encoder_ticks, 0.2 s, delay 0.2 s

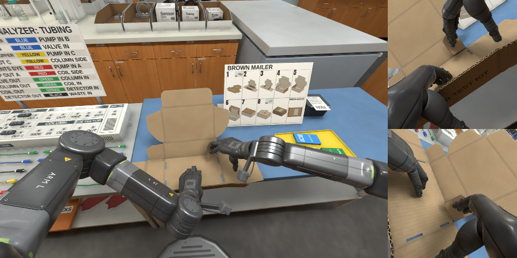R joints 55 58 -79 121 41 -44 27, 413 -140 850, 14 3 -99, 69 71 12, 96, tips 15 -12 123, 21 105 125, 4 107 126, -13 107 122, -28 104 102. L joints 71 11 -119 122 9 -94 125, 322 -34 806, 19 -14 -97, -98 4 -19, 96, tips 15 13 123, 21 -106 124, 4 -107 125, -12 -107 122, -28 -103 103. Torso joints 308. Base. Head -3 46. Camera 84 -5 1398, 67 -3 -74, -5 -100 0
2676,2703,1155,3428,2514,1548,2353,96,15,-12,123,21,105,125,4,107,126,-13,107,122,-28,104,102,2857,2176,690,3431,2153,975,3469,96,15,13,123,21,-106,124,4,-107,125,-12,-107,122,-28,-103,103,308,0,0,2048,2016,2570

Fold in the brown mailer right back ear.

2678,2703,1154,3427,2516,1548,2352,96,15,-12,124,22,109,123,4,107,126,-13,107,122,-28,104,102,2855,2185,694,3420,2176,1012,3463,89,15,13,123,21,-106,124,5,-95,128,-12,-106,122,-28,-103,102,307,0,0,2048,2014,2569
